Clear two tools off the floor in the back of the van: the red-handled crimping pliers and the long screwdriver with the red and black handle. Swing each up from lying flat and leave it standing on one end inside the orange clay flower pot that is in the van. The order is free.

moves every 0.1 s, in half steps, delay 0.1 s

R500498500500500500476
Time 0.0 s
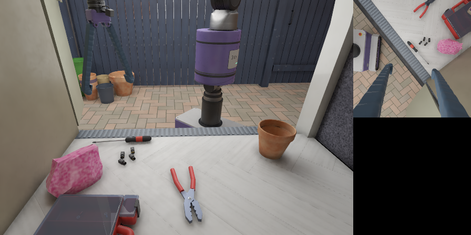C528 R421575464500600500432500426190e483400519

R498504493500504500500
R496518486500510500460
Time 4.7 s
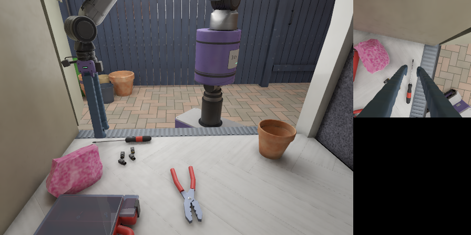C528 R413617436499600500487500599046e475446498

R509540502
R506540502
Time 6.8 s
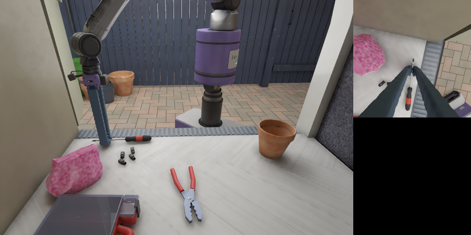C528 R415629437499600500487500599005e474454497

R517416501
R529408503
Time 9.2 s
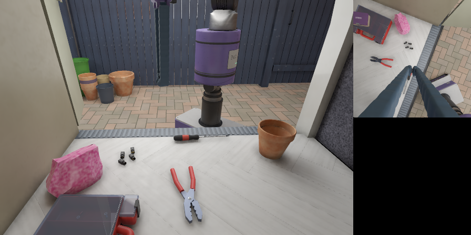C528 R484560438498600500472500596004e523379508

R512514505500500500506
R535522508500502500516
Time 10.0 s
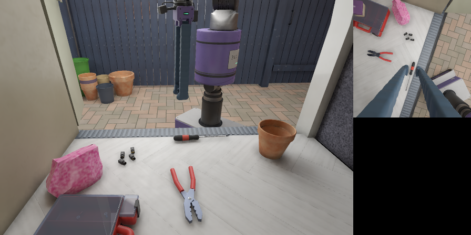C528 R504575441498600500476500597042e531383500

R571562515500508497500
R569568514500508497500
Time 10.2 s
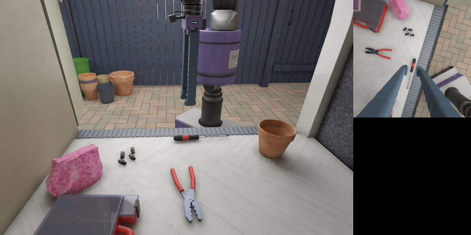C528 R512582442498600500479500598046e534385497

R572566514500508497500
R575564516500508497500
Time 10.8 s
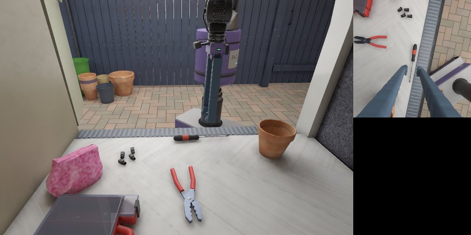C528 R534603446498600500488499599046e546397483

R553556508497504497500
R538542508
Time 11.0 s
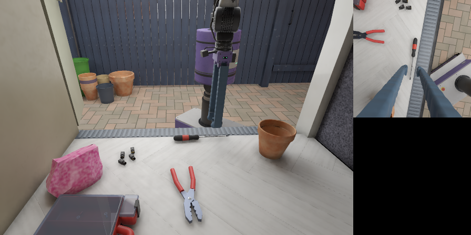C528 R543612447499600500491499600046e550403479

R517522504
hold
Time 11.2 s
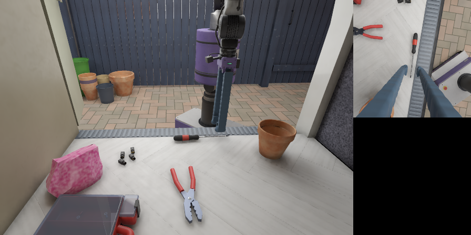C528 R547617448499600500491500600046e553407476

hold
hold
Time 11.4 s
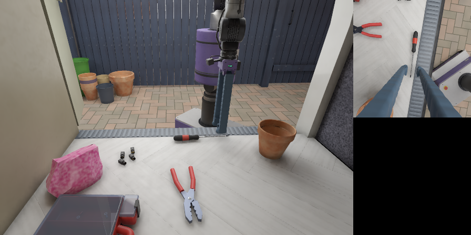C528 R548618448499600500491500600046e553408475

R497510497500502500500
R493526496500502500487
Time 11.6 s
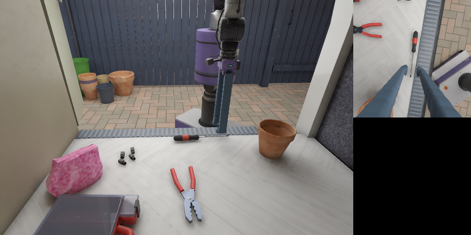C528 R548618448499600500491500600046e553407475

R493542496
R494546498
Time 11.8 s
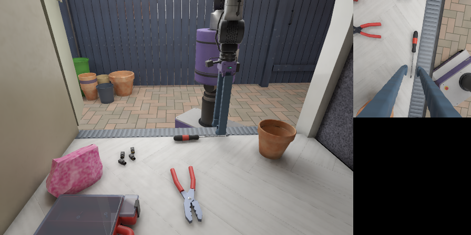C528 R548620448499600500492500600046e552410474

R497536497
R499526502
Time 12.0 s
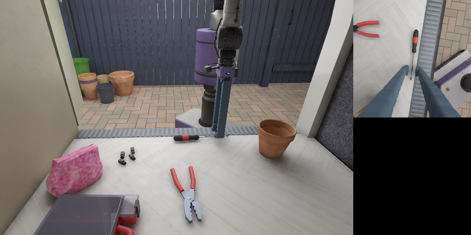C528 R547627448500600500492500600033e551415471

R500514503
R500510500
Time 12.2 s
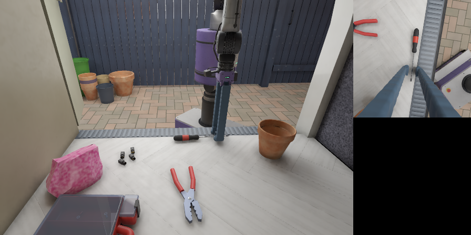C528 R547630448500600500492500600033e551418470

R500506500
R500506500
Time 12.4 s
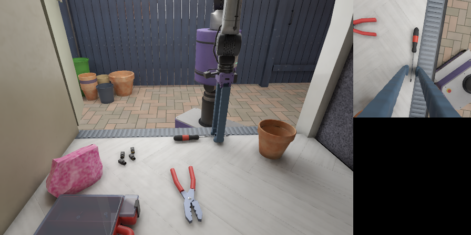C528 R547631448500600500492500600033e551419469

R502508501
R500512503503500500475
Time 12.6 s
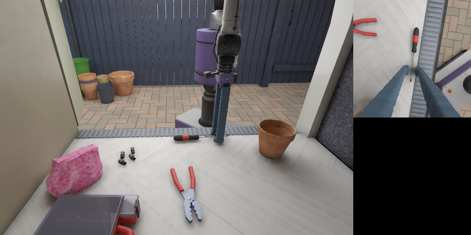C528 R547631448499600499492501600032e551419469

R500512503503500500500
hold
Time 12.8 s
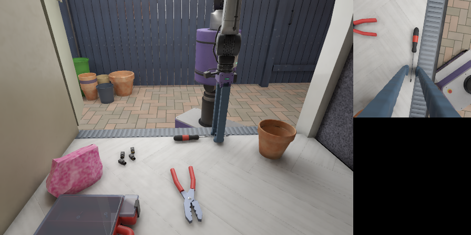C528 R547631448499600499492501600032e551419469

hold
hold
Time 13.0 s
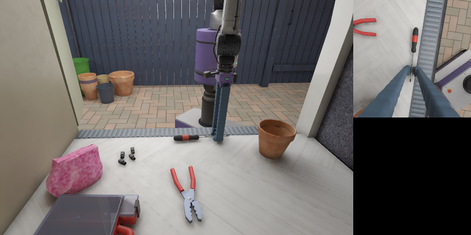C528 R547631449500600499492501600008e550419469

hold
R501512490
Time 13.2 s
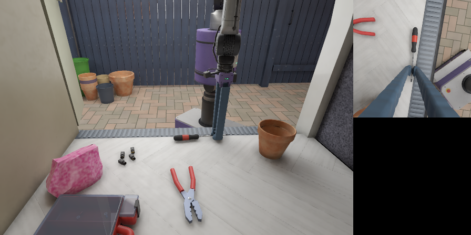C528 R547631449500600500492500600005e550419469

hold
hold
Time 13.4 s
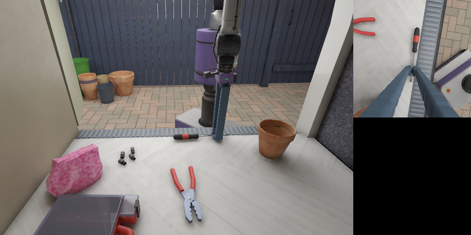C528 R547631449500600501492499600005e551420469

R499498492
R499482492
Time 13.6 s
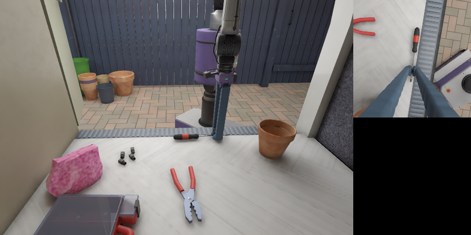C528 R547631449500600501492499600005e551420469

R497458497
R491434498
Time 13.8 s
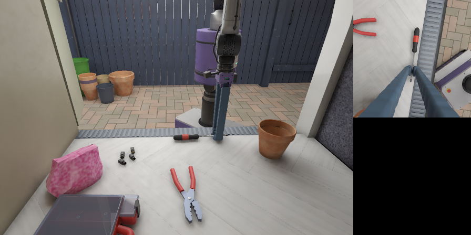C528 R547630448500600500492500600005e551419470

R481422497
R473414498
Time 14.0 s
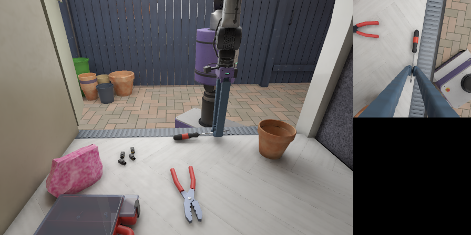C528 R546624448499600500492500600005e551413473

R463412497
R457414498
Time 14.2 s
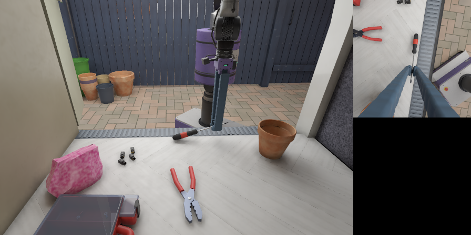C528 R543615447500600499492501600005e549405477

R450420497
R444424498
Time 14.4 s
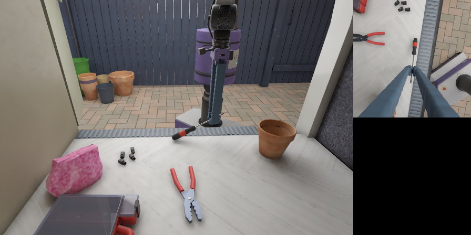C528 R538606447500600499492501600005e546398483

R433430496
R424434494
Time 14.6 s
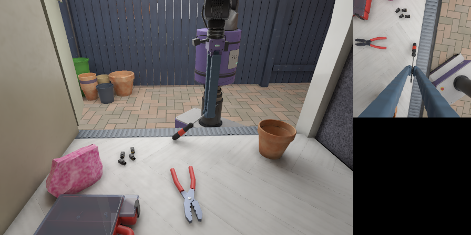C528 R532598447500600499492501600005e543392488

R421438491502498501500
R431438489502494501500
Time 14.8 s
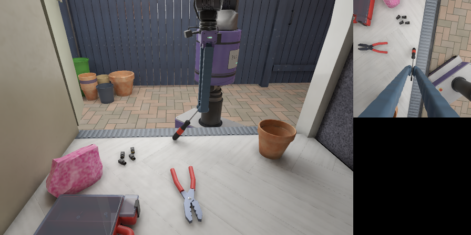C528 R524591446500600499492501600005e538388492

R480432480502484501500
R533424473500474503500
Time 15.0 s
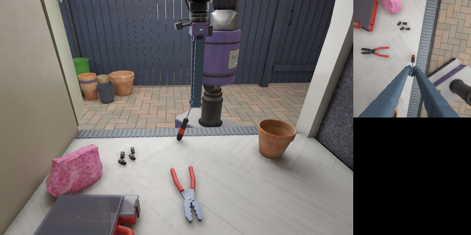C528 R517585445501600500490500600005e535385496

R561428471500466503500
R567442473500462503500
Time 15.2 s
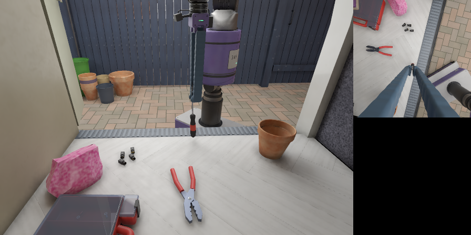C528 R520577442501600499481501598005e538381499

R573452475500462500500
R582454475501462498500
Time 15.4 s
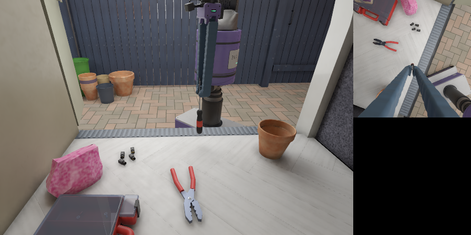C528 R527571439499600500467500595005e545377501

R584452474501462498500
R584452474500464497500
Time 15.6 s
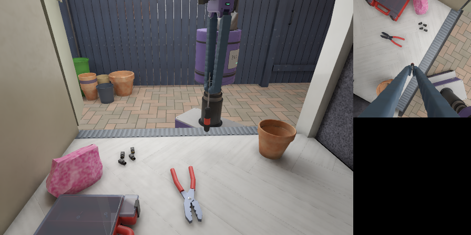C528 R536566436499600500454500589005e551375502

R586452476500464497500
R586454476500462497500
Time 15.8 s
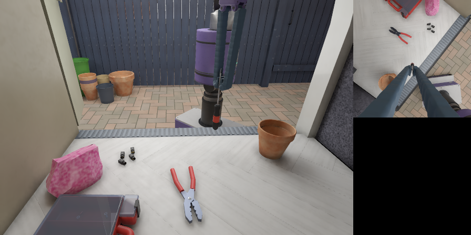C528 R545561433499600500442499582005e557373503

R587456474500462497500
R587456474500464497500
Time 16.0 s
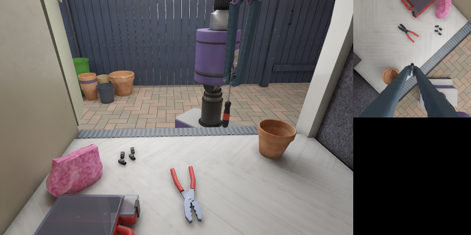C528 R554556430499600500431499572005e563371504

R587458471500462497500
R591460470500462497500
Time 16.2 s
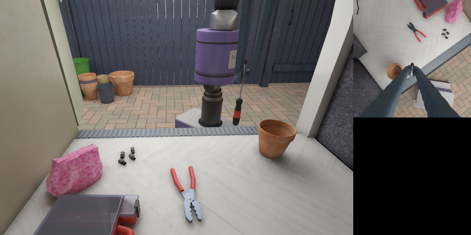C528 R564552428498600500422499562005e568370505

R597466469500464497500
R599474473500466497500
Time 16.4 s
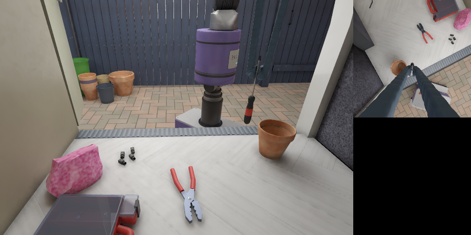C528 R574548424498600499413499550005e574370505

R589480476500472497500
R575484477500482497500
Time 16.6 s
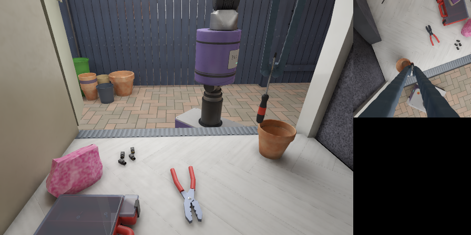C528 R585545421498600500408499538005e579370505

R555490484
R538492493498498496500
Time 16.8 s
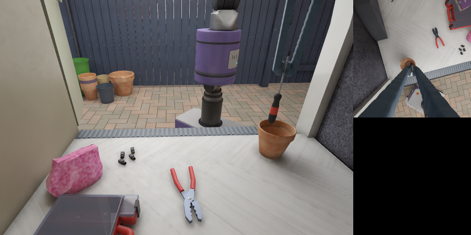C528 R593544418498600500405498531005e584372504

R518492497498498496500
hold
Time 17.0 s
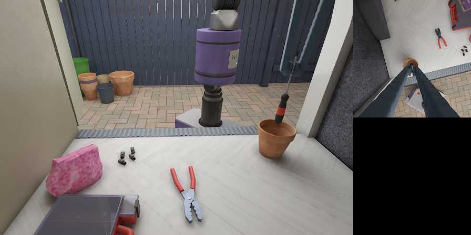C528 R598544417499600500405499530005e586372503

hold
R499496502
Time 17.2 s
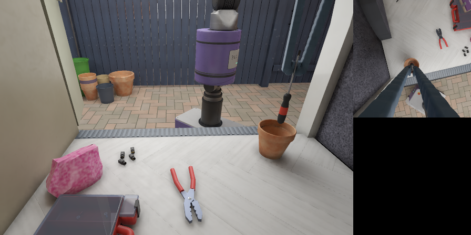C528 R598543417499600500405500530005e586372503

hold
hold
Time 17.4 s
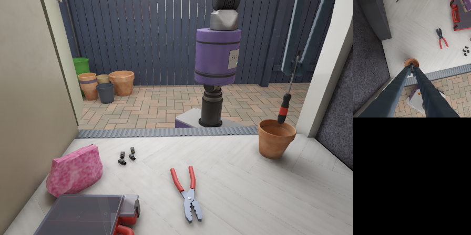C528 R598543417500600499405500530005e586372503

R497514500
R497536500
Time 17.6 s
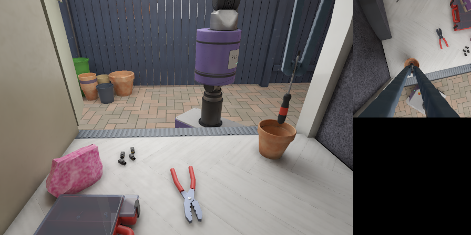C528 R598543417500600499405500530005e586372503

R497558500
R498570499
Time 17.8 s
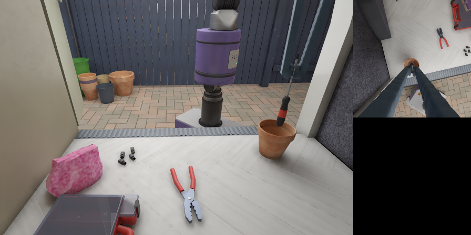C528 R598548417500600500405500530005e586374501

R498574499
R500572500
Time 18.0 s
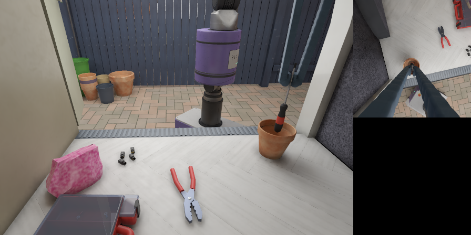C528 R598556417500600500405500530005e586378497

R502570504
R502572504
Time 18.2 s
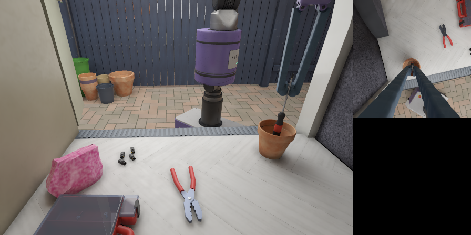C528 R598564417500600500405500530005e587382493

R497558503
R496540502
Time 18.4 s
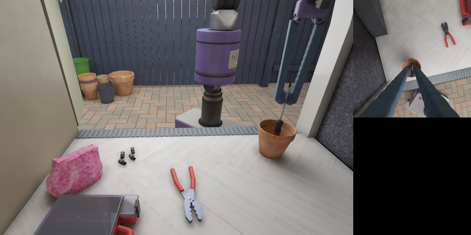C528 R598573417500600500405500530005e588387489

R495522503
R497512500
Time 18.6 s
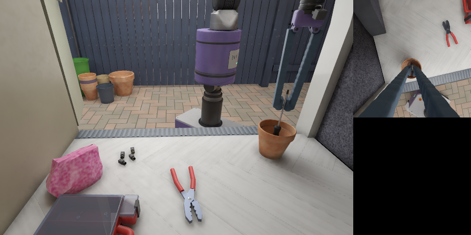C528 R598578417500600500405500530005e588390487

hold
hold
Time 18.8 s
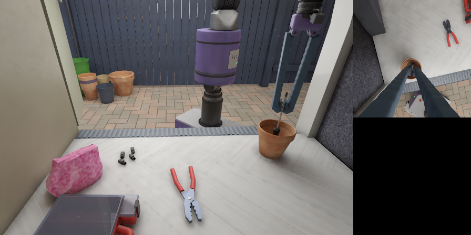C528 R598580417500600500405500530005e588390486

hold
hold
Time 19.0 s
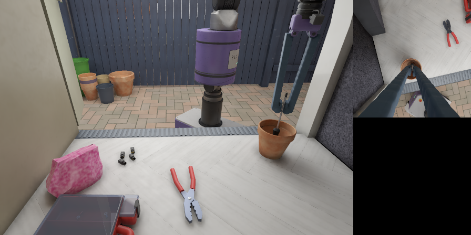C528 R598580417500600499405500530005e588391486

hold
R500502500
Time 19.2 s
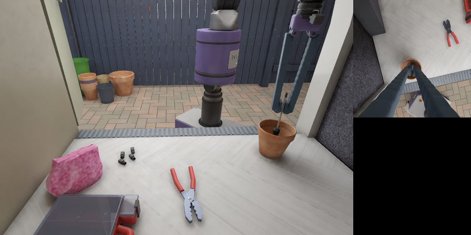C528 R598580417500600499405500530005e588390486

R498506499
R498508499
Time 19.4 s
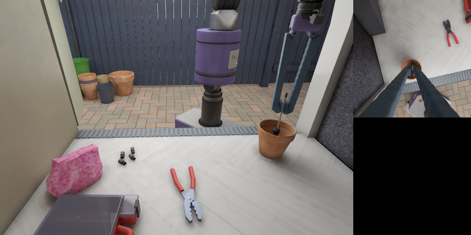C528 R598580417500600499405500530005e588391486

R497506500
R499506502
